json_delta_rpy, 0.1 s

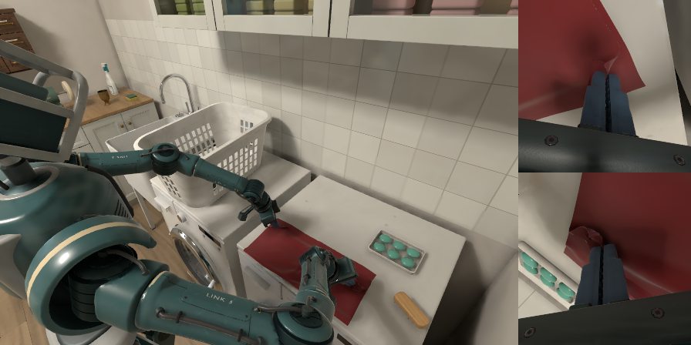R 542 -434 870, 54 -28 -79, -52 63 -58, 1. L 569 -115 875, 32 -13 -94, 61 79 9, 2. Camera 70 -585 1614, 55 59 -58, 69 -72 -7

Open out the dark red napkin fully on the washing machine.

{"right": {"position": {"x": 7.4, "y": -3.2, "z": -0.5}, "grip": 0.00}, "left": {"grip": 0.05}}
